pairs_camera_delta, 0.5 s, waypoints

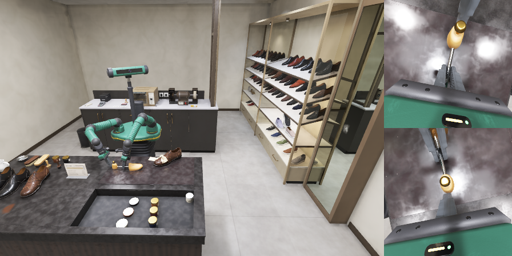R -754 348 1760, 33 86 39, -4 42 -90, 0. L -633 361 1757, -29 86 42, 3 -43 90, 13. Base. Camera 2045, 0 -91 -43

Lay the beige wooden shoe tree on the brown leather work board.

R: position x=+3 y=+1 z=+0 rotation rx=+0.0 ry=+0.2 rz=-1.0 grip=+1 | L: position x=-6 y=+0 z=+1 rotation rx=+0.1 ry=+0.1 rz=+0.7 grip=-13 | base forward=+0 left=+0 turn_left=+0.0
